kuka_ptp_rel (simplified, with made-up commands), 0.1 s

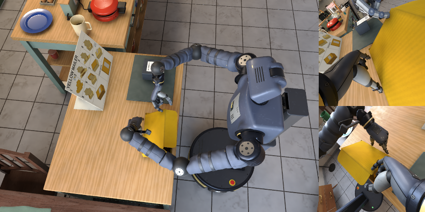R joints 61 32 -52 96 95 -85 50, 469 -33 1051, -69 43 -59, 73 45 -51, 33, tips 15 13 124, 15 80 125, 7 44 75, -10 41 66, -22 39 60. L joints 58 14 -41 58 78 -89 -54, 597 63 930, -17 -2 -98, -8 100 0, 71, tips 15 12 123, 15 -104 124, 6 -44 74, -10 -41 66, -21 -39 59. Torso joints 731. Base. Camera 398 551 2304, 8 -42 -90, -99 -12 -3

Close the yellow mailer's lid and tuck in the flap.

R: PTP_REL {A1 -1.49, A2 1.29, A3 0.72, A4 2.01, A5 -0.67, A6 2.24, A7 3.63}
R: GRIP(33.1)
L: PTP_REL {A1 -0.05, A2 0.01, A3 -0.01, A4 0.11, A5 -0.02, A6 0.01, A7 0.07}
L: GRIP(71.3)
